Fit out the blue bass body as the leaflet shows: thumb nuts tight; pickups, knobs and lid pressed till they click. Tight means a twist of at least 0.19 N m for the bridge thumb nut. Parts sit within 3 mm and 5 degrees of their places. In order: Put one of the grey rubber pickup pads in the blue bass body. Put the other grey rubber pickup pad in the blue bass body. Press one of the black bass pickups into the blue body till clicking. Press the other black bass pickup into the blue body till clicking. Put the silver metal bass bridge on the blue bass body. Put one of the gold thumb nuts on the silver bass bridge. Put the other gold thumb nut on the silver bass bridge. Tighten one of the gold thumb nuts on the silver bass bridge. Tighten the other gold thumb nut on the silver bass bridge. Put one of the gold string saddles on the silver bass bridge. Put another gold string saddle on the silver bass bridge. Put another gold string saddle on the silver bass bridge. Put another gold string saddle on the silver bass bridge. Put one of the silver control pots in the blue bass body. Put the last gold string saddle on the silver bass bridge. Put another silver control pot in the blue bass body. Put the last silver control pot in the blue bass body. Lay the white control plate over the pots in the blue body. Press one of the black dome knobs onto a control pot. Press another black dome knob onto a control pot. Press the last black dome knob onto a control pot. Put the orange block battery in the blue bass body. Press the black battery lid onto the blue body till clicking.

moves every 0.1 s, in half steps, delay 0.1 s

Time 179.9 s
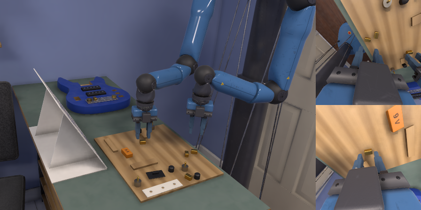C523 R493655519500600500403500475034e537595586 L545640508499600500400499510032e620599528

hold
hold
R499512503500498500500
R499522503500496500500
R498526501
R500524500500498500500
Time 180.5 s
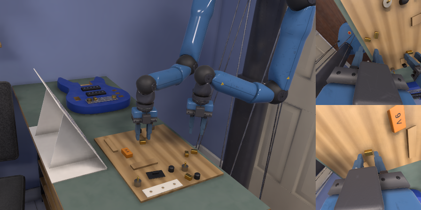C523 R494658519500600500404500473034e537595586 L545640508499600500400499510032e620599528

R500518500
hold
R500504500
R500504500500500500477
hold
hold
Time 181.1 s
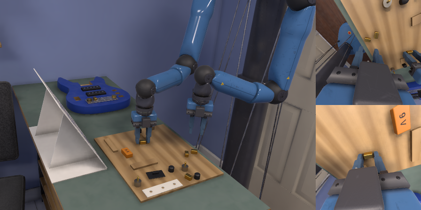C523 R493661519500600501404501472034e537595585 L545640508499600500400499510032e620599528

hold
hold
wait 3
R501494502
R499482503
R493464511500506500500
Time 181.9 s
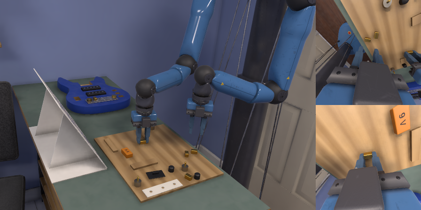C523 R493659519500600500404500472024e537595586 L545640508499600500400499510032e620599528

R485448521500510500500
R474442537500516500500
R463446551500524500500
R452462567500532500500
R441480583503538501500
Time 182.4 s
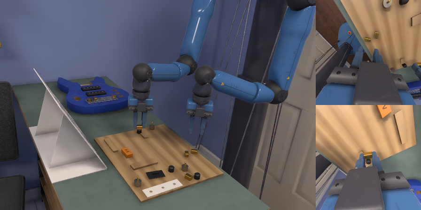C523 R486644529500600499401500488024e537596591 L545640508499600500400499510032e620599528

R431492594503544501500
R425500600500548500500
R424504605500548500500
R422504607501548502500
R422504607503550501500
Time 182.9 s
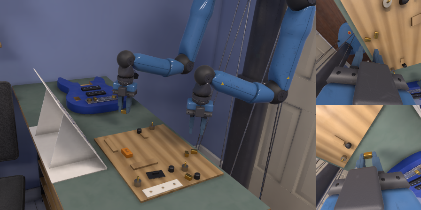C523 R469642553501600499404501527024e534597597 L545640508499600500400499510032e620599528

R422504607503550501500
R423504604501550502500
R424504601501548502500
R431504594500542500500
R440504582500538500500
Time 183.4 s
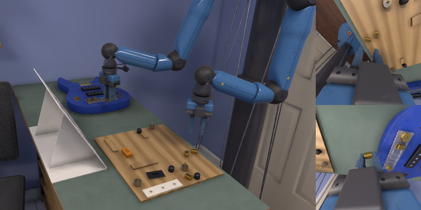C523 R446642585500600500429501571024e521594604 L545640508499600500400499510032e620599528

R451504565503532501500
R463502551503524501500
R476502534501516502500
R485504518501510502500
R492506510
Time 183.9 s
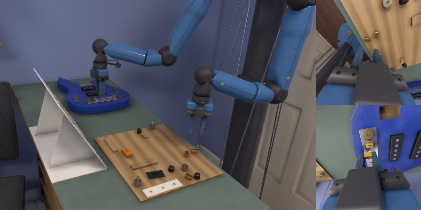C523 R436642599501600500447500585024e515591606 L545640508499600500400499510032e620599528

R498508501
R500508500
hold
R500504500
hold
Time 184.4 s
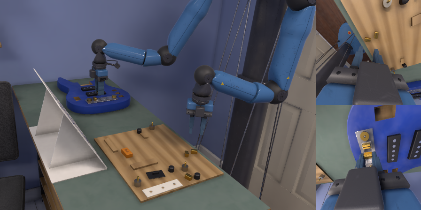C523 R435643600500600501449500586024e514591607 L545640508499600500400499510032e620599528

hold
R502512499
R501522497
R500528500
R500526500
R500522500
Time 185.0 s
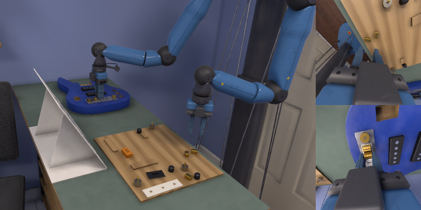C523 R435647600500600501449500586024e514591607 L545640508499600500400499510032e620599528

R500518500
hold
hold
R502504499500500500514
R500504500500500500508
hold
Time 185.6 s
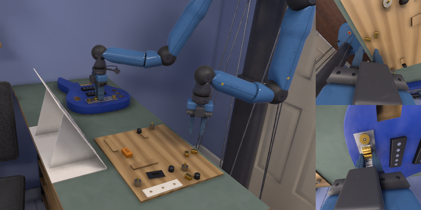C523 R435650600500600501449500586024e514591607 L545640508499600500400499510032e620599528

hold
R500502500
R500494500 L504512502
R502484499 L507522503500502500500
R507474496 L507536503
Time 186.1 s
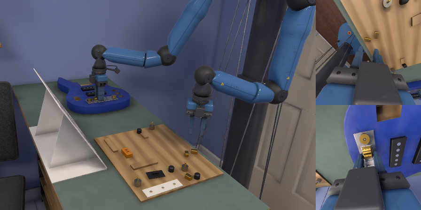C523 R434649600500600501449500586032e514591607 L545641508499600500400499510032e621599528

R512466493500504500500 L504548502
R521468485499510498500 L501554502
R530476477499512498500 L501552502500500500500
R534488472500514500500 L501540502
R536498471500516500500 L500526500
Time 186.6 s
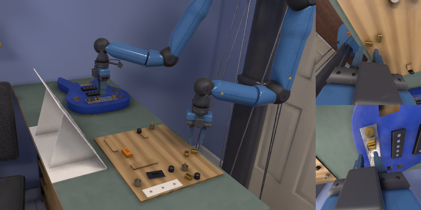C523 R440640596500600500455500589032e519593605 L546653509500600500401500510032e623600529

R535504474500516500500 L500512500500500500500
R534504475500514500500
R526504482499510498500
R514504489499506498500
R506504494500504500500 L500504500
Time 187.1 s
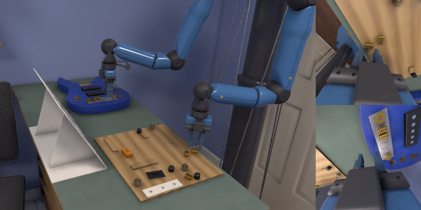C523 R448640589500600500467500594032e525595605 L546655509500600500401500510032e623599529

R502504499
hold
hold
R500504500
L500504500
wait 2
L500512496500498500500
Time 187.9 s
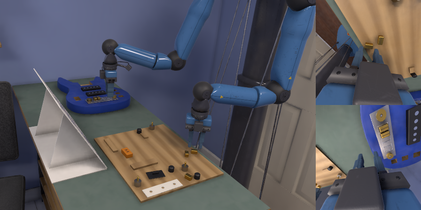C523 R449640589500600500468500595032e526595605 L546655509500600500401500510032e623600529

L500520493
L500524496500498500500
L501524497
L501518497
hold
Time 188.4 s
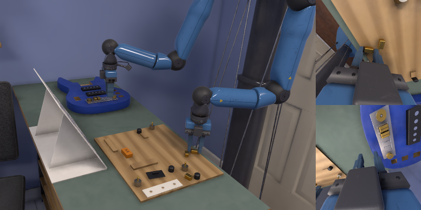C523 R449640589500600500468500595032e526595605 L546660507500600500400500509032e623599529

hold
L500504500500500500479
hold
hold
hold
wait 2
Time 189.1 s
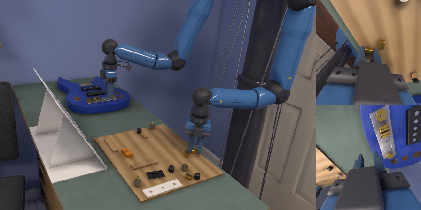C523 R449640589500600500468500595032e526595605 L546661507500600500400500509024e623599529

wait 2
R506504494 L500494500
R515504486 L500482500
R526502474500502500500 L503464493
R541502463500504500500 L509448485500504500500
R556504449500506500500 L519438470500508500500
